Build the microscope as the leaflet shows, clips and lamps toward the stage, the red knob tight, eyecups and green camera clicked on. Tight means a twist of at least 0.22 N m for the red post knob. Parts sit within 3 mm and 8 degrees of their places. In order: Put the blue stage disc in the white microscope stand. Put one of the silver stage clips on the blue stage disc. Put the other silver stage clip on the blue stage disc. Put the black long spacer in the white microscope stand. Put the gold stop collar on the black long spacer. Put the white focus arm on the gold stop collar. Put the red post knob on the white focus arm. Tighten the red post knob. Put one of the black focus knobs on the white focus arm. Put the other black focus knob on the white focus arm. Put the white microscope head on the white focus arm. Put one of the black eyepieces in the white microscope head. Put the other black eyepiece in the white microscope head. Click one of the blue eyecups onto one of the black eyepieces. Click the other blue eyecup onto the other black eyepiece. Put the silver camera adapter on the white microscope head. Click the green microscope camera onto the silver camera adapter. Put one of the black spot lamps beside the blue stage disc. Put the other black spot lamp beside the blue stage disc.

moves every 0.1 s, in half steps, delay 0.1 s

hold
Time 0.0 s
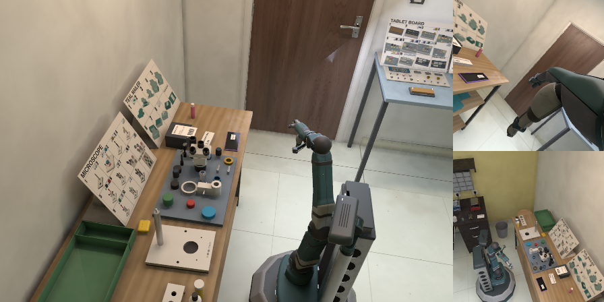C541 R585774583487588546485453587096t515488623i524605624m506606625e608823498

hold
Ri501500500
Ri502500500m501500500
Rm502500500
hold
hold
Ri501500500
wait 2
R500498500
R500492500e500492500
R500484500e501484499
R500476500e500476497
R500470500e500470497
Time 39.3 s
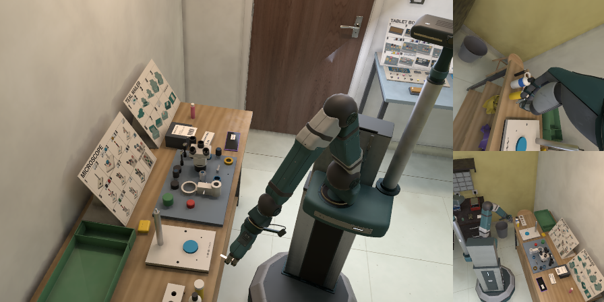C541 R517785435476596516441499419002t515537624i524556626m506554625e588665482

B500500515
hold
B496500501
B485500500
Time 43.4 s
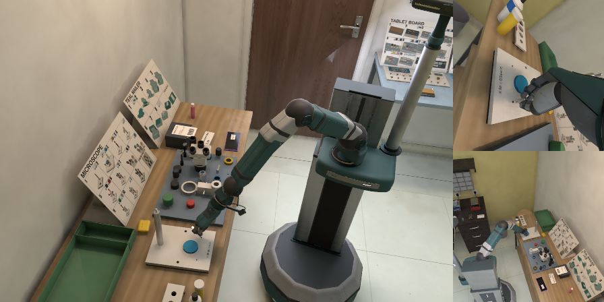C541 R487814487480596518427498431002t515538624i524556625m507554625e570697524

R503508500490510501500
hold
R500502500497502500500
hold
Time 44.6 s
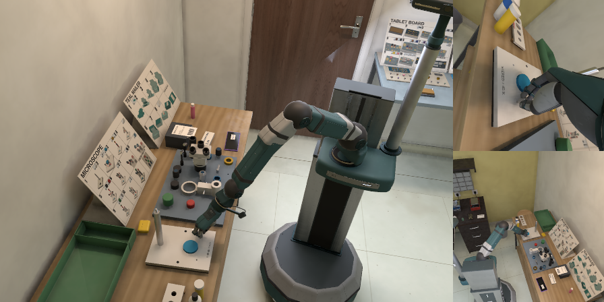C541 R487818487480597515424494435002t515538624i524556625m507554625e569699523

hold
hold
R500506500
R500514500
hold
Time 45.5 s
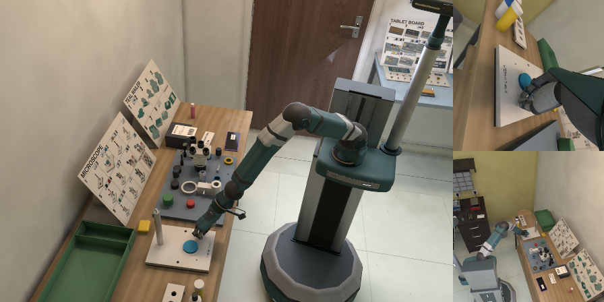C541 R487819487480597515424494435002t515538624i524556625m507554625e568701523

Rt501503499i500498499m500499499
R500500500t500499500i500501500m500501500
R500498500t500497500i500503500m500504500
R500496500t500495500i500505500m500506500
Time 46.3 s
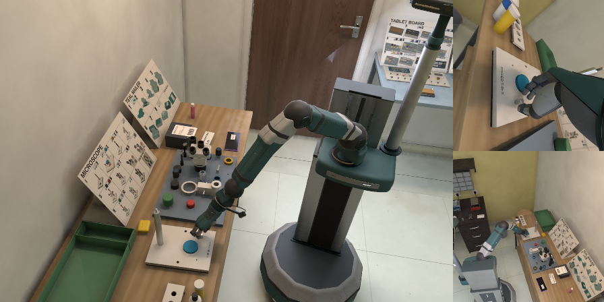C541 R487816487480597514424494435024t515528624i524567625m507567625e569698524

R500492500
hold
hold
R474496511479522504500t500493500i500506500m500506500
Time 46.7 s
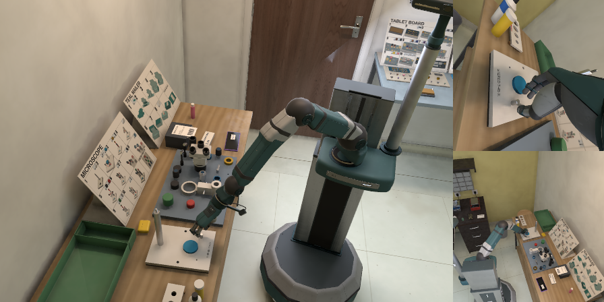C541 R487813487480597514424494435026t515526624i524568625m507568625e570696524

R450496520459542506500t500481500i500518500m500518500
R450508520459540506500t500477500i500523500m500522500
R459520515467530507500m500517500
R469524505480518505500
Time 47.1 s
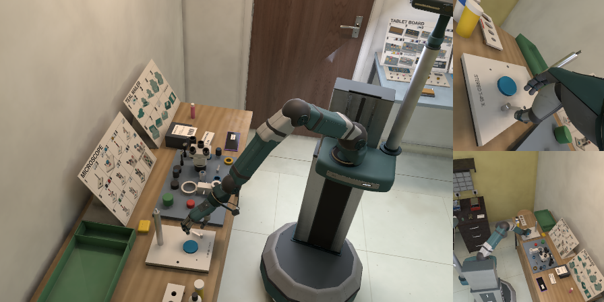C541 R478814489478597495411478460065t515507625i524588625m507587625e566702526

R473520498
R473510487
R475504474501496501500
R485502467
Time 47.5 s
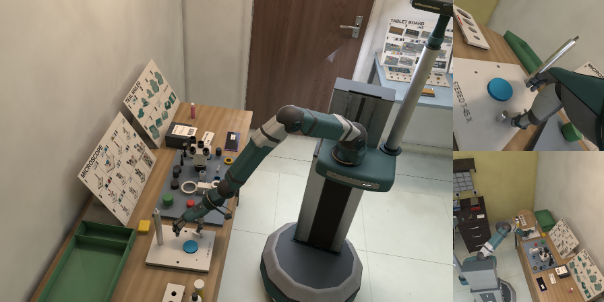C541 R473817488476597491409474467075t515502624i524592625m507592625e563706526

R492498466500496500500
R499498470500496500500
R503500477500496500500
R503500489
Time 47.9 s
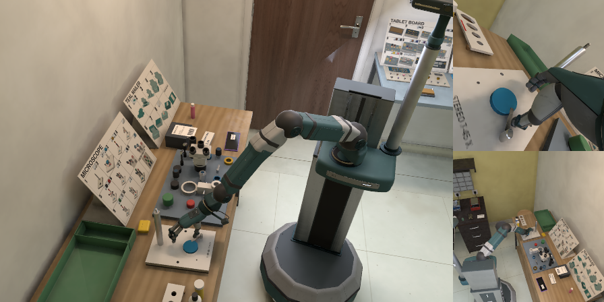C541 R471818481476597490411474463075t515502624i524592625m507592625e563709523

R501496499
R500482503
R499470504
R500472503
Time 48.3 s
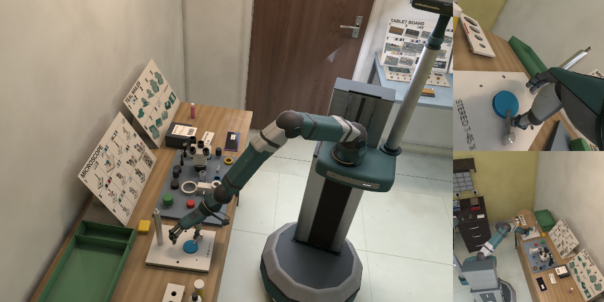C541 R471816480476597490411474463075t515502624i524592625m507592625e563708523

R499480501500500500500
R499490501
hold
hold
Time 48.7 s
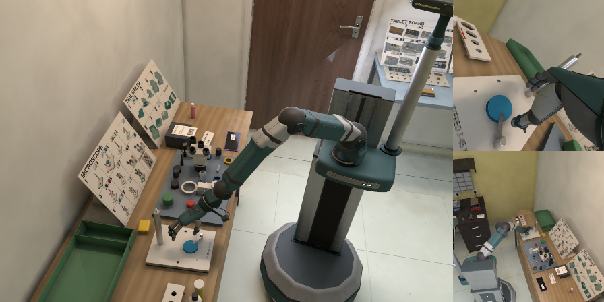C541 R471812480476597490411474463075t515502624i524592625m507592625e565705523

hold
R506466509503500500500t501513500i500486500m500488500
R511432523507498499500
R520420550511498497500t500512500i500487500m500488500
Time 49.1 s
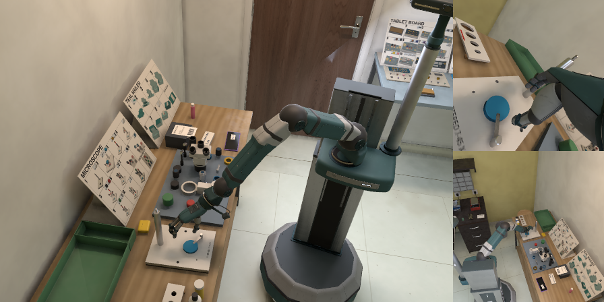C541 R471807482476597492411475462061t515508625i524584625m507585625e566703524

R530428574516498496500t500510500i500488500m500488500
R540446593520498495500t500509500i500488500m500488500
R547464603520498495500t500509500i499495500m500489500
R551482610518500496500t500508500i499495500m500495500
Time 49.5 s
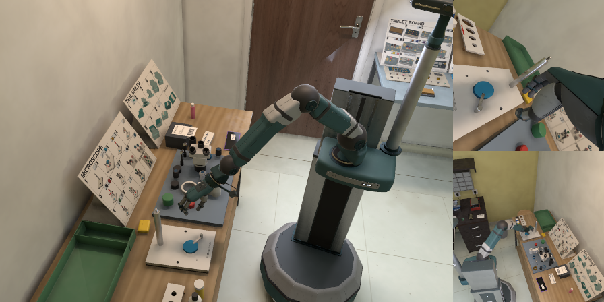C541 R479793499479598503411482458033t515521624i524569625m507570625e574688532

R551494613517502497500t500503500m500497500
R552504614516504499500i501500500m500499500
R552510614516504499500t500505499i500498500m500497499
R549516614516504499500t500501500i500501500m499500500
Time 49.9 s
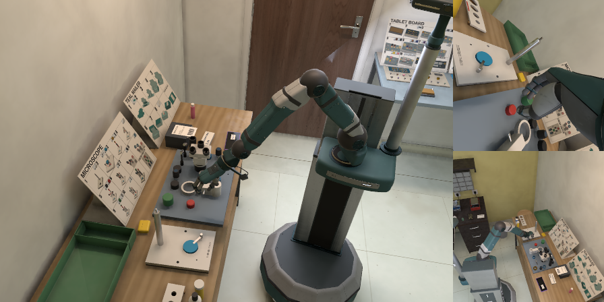C541 R492792526479596516410488458024t515526624i524567625m507565625e583677543

R545522615516506499500t500505499i499497500m500498500
R541528617517506497500t500499500i500499500m500501500
R538534617518504496500i501500500m500501500
R527542614520502497500i500501500
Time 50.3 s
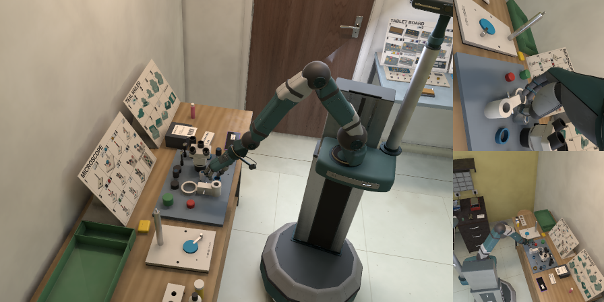C541 R500797548481594527409493460021t515529624i523565625m506565625e585675549

R515548608518502496500i500501500
R504550593513504496500
R499546579509508497500
R500538564504508499500
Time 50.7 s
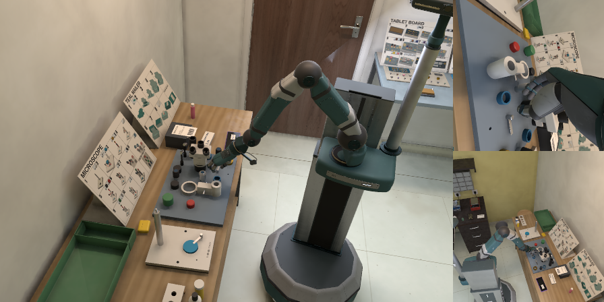C541 R503807569484591538408500462023t515527624i524566625m506566625e580679558

R501530550503508500500
R499522534501506501500
R500512520
R501504510500502500500
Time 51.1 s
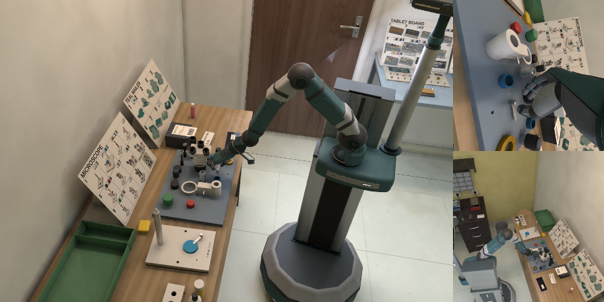C541 R502813578486591540406500467023t515527624i524566625m506566625e575684563

R501500504
hold
hold
R500518500
R500534500
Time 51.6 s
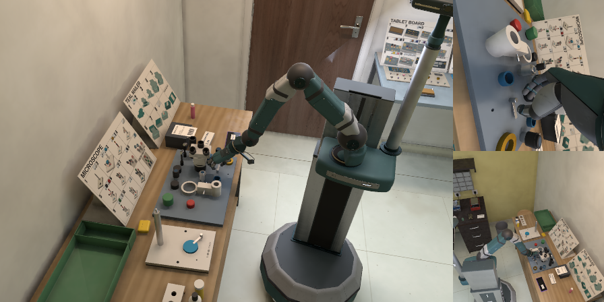C541 R503813579486591540405500467023t515527624i524566625m506566625e574686564

R499534499
R500524500
hold
R501502499
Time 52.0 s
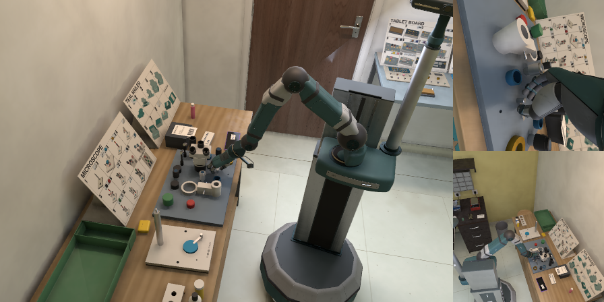C541 R502820579486591540405500467023t515527624i524566625m506566625e571690564

hold
R500500500
Rt500504500i500495500m500496500
hold
Rt500504500i500495500m500496500
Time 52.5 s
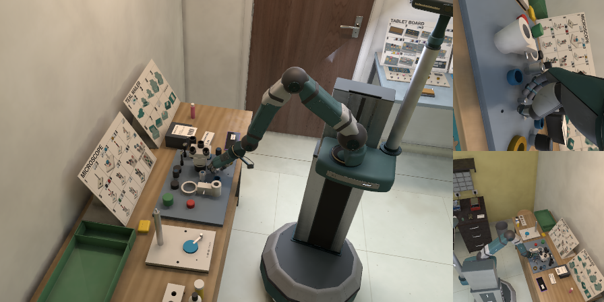C541 R503820579486591540405500467022t515528624i524565625m506565625e570690564

Rt500503500i500495500m500496500
Rt500503500i500495500m500496500
Rt500503500i500495500m500495500
Rt500504500i500495500m500495500
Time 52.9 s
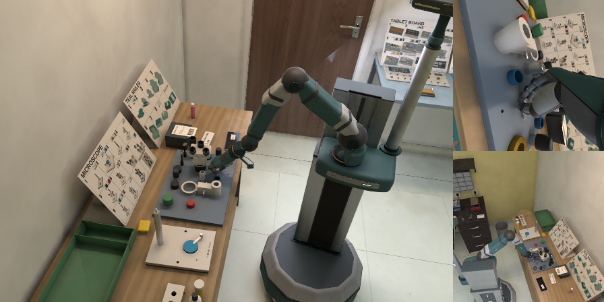C541 R503820579486591540405500467011t516533624i524558626m506560625e570690564

Ri500499500m500495500
Rt500499500m500495500
Rt500502500i499496499m500499500
R500498500t500507498i499494498m500499498
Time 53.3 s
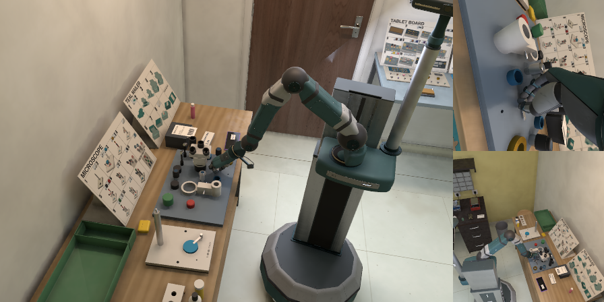C541 R503820579486591540405500467006t515534625i524557626m506554626e570690564

R500482500t501511497i499493498m500498498
R500464500
R500466500t501510497m500496498
R500478500
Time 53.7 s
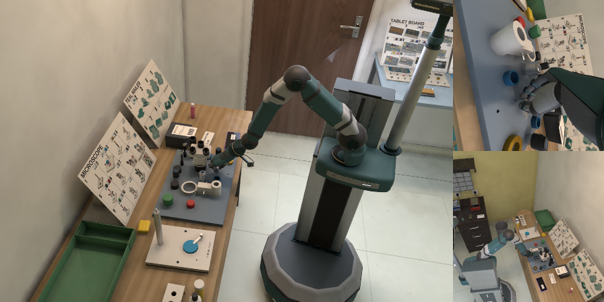C541 R503816579486591540405500467004t515536624i525555626m506555625e573687564

R500490500
hold
hold
hold
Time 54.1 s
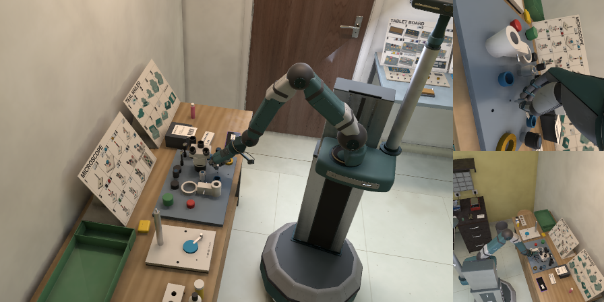C541 R503813579486591540405500467004t515536624i525555626m507554625e575685563

R516480473499496501500
R533460445497494503500
R538438430494492503500
R532424424493492501500t503510497i498493497m499496498
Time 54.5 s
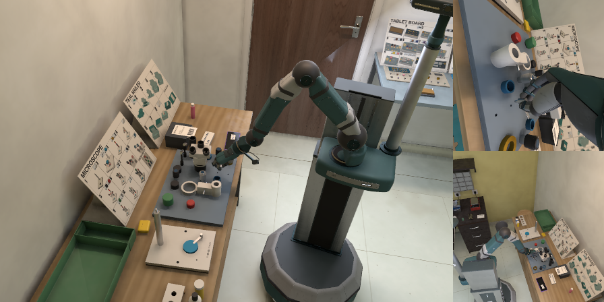C541 R507807571484591538407498464004t515536624i525555626m507554625e579681560

R524426418494488497500t503511496i498492497m499495498
R515438415497484494500t503513496
R506462417500482494500
R493488421500482494500i497491497
